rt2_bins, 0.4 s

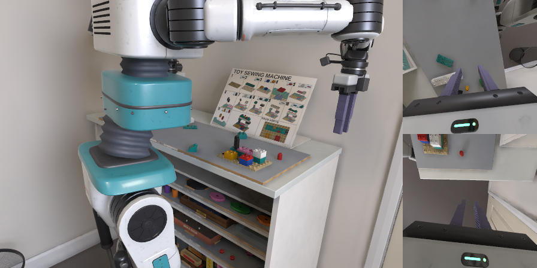R 576 -242 153, -1 0 -100, 99 17 0, 26. L 284 368 91, 0 -1 -100, -99 -14 0, 50. Base. Camera -243 -771 395, 50 81 -30, 86 -51 5

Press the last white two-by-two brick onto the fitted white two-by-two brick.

0 128 128 128 128 128 128 202 102 195 123 127 127 163 155 128 128 128
